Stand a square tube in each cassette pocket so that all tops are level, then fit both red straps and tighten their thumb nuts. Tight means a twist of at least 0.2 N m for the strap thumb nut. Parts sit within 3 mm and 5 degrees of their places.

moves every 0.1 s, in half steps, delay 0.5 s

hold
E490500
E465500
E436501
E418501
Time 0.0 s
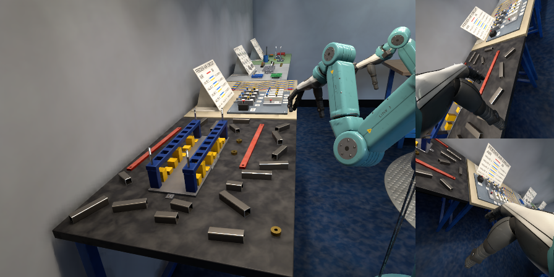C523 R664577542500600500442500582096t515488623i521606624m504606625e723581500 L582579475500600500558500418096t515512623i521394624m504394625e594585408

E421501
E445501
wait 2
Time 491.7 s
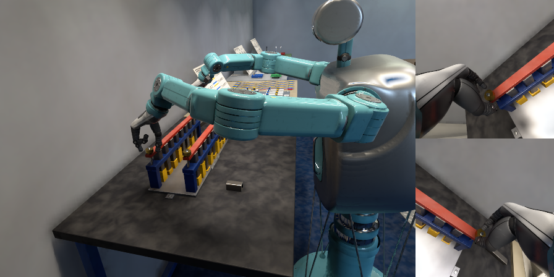C523 R477588542499600500408499539010t516529624i516562625m507544566e567547563 L446588440500600500596500474028t515483624i515424625m506456574e513543374

R500500500500528500500
R500500500502538499500
R500500500502540499500
R500500500500528500500
R501500502500512500500
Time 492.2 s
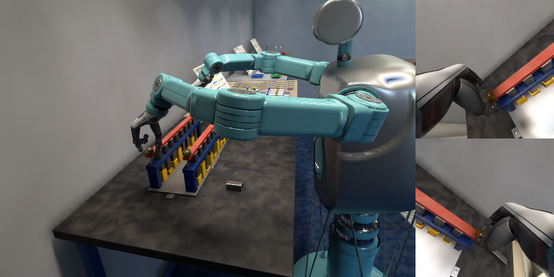C523 R477588542499600500408499539010t516529624i516562625m507544563e567547563 L446588440500600500596500474028t515483624i515424625m506456574e513543374

hold
Rt509530488m500501499
hold
R501500502500506500500t510530488
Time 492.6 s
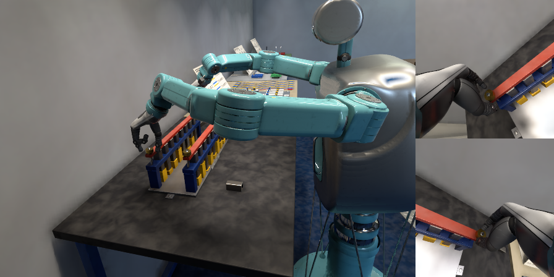C523 R477588542499600500419499559009t512529624i516562625m507544563e563546559 L446588440500600500597500474028t515483624i515424625m506456574e513543374

R501500504500520500500
R501500504499532498500
R501500504499538498500t511531488i504472488
R503500503500536500500
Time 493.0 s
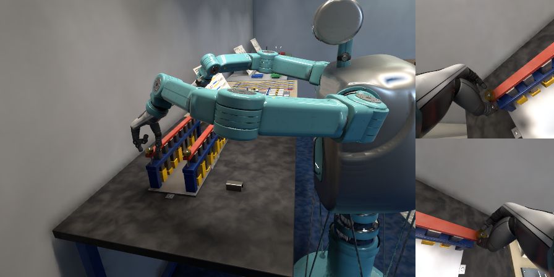C523 R477588542499600500422499563009t511529624i516562625m507544563e563545558 L446588440500600500596500474028t515483624i515424625m506456574e513543374

R503500503502522499500t514531488
R503500503502510499500
Rt517531487
hold
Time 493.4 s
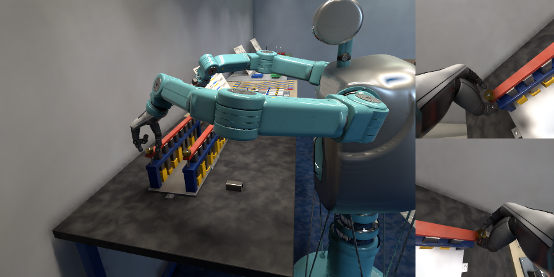C523 R477588542500600500433500574010t509529623i517562625m507545562e561545556 L446588440500600500597500474028t515483624i515424625m506456574e513543374

R500500500500500500500
Rt518532487i503473488
hold
Rt520532486
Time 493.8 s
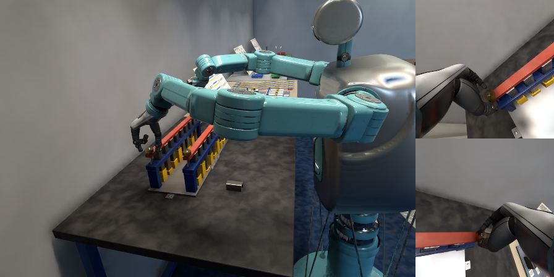C523 R476588542499600500443499582009t508529623i517561625m507545562e558545552 L446588440500600500596500474028t515483624i515424625m506456574e513543374

hold
R503500501500500500500t511517495i501486495 L501488502t500501500i500499500
R506500506499498498500t492500500i501500500 L503466501500498500500
R510500505499496498500t485489503i501503501 L510440499500494500500t500505500i500495500
Rt485489502i500503500 L522424495500490500500t500505500i500495500
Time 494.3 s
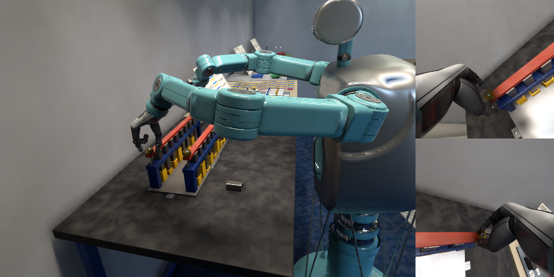C523 R476588542499600500442499581009t508529623i517561625m507545562e558545552 L446588440500600500596500474028t515483624i515424625m506456574e513543374

R506502506t491494500i500502500 L531418492500488500500
Rt493498499i500502500 L541420489500488500500t500504500i500496500
Rt498492499i499509500m500499504 L544436486500488500500
Rt501490500i498511500m500498507 L541456485500490500500
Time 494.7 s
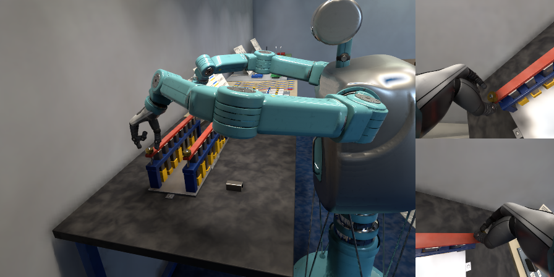C523 R476587542499600500441500580004t524535623i518562625m507545562e558545553 L446583440500600500597500475029t515484624i515423625m506456574e513542374

R501488497500498500500t504496501i498505500m500498508 L528476489499494498500
R504468499500496500500t504496501i498505500m499500506 L513492496t500501500
R511446496500492500500t503497500i499505500m499501505
R523430493500488500500t502494500i500508500
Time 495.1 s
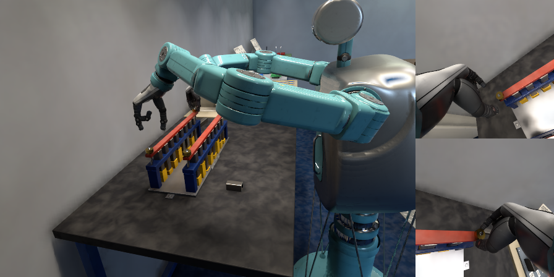C523 R477588543500600500440500580016t510525624i518566625m507545562e559545554 L453567438500600501599501483038t515489625i515417626m506456574e515534373

R532420490500484500500t501498500i500503500m500500502 L500500500
R540420487499484498500t501494500i500506500
R540434487499486498500i500504500
R536454489500490500500
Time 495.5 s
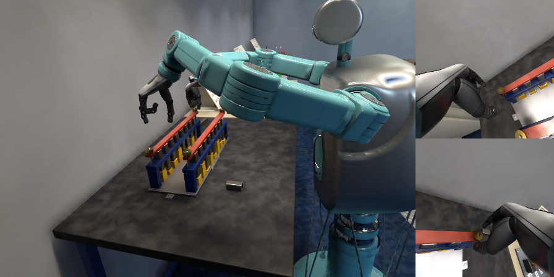C523 R477585542499600500439500579026t513518624i516574625m506543571e559543554 L458563436500600500599500487039t515490625i515416626m506456574e518531370

R525474492500494500500
R511490496
hold
hold
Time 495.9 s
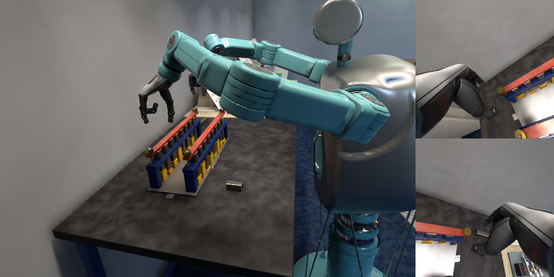C523 R485567540500600500431500572036t515512624i515582625m506544574e564536557 L458563436500600500599500487040t515491625i515416626m506456574e518531370

R500500500
hold
hold
L500498500
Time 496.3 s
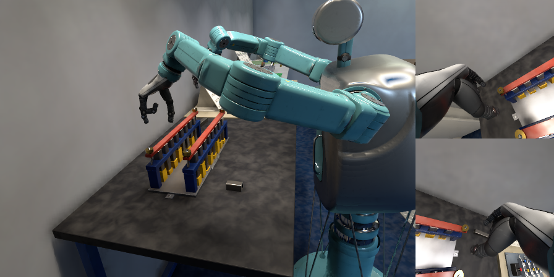C523 R489563539499600500428499569040t515509624i515584625m506544574e568533559 L458563436500600500599500487040t515491625i515416626m506456574e518531370

hold
hold
hold
hold
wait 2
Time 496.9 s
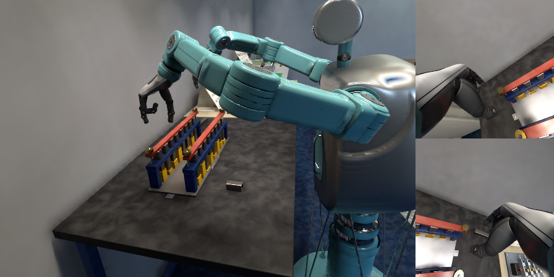C523 R489563539500600500428500569040t515509624i515584625m506544574e568533559 L458563436500600500599500487040t515491625i515416626m506456574e518531370

hold
hold
hold
hold
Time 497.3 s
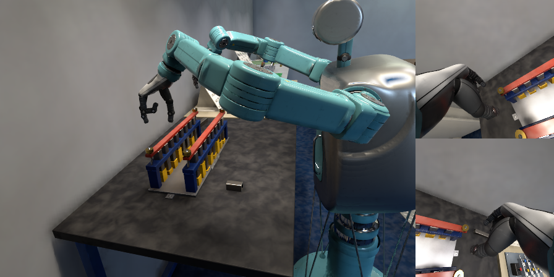C523 R489563539500600500428500569040t515509624i515584625m506544574e568533559 L458562436500600500599500487040t515491625i515416626m506456574e518531370

hold
hold
hold
hold
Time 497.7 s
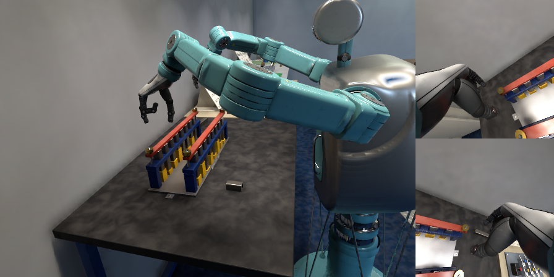C523 R489563539500600500428500569040t515509624i515584625m506544574e568533559 L458562436500600500599500487040t515491625i515416626m506456574e518531370

done
